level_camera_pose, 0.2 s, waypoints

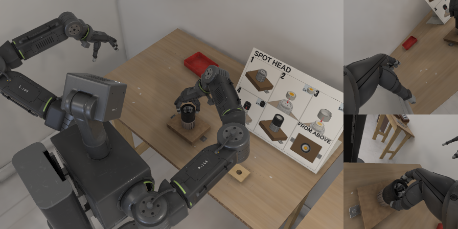R 16 1049 914, 0 100 0, -99 0 16, 52, tips 12 8 105, 20 72 105, 4 72 105, -8 36 47, -18 35 42. L -301 910 1099, 0 100 0, -79 0 -62, 81, tips 13 10 103, 18 -89 104, 3 -90 105, -11 -90 102, -24 -88 86. Base. Camera 1156, -3 76 65, 100 5 0
R504762478500600500401500516052t500500500i500500500m500500500r500500500l500500500 L425727525500600500421500438081t500500500i500500500m500500500r500500500l500500500 B500500500

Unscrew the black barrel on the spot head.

R504762478500600500408500540054t501498500i500502500m500501500r500499500 L425727524
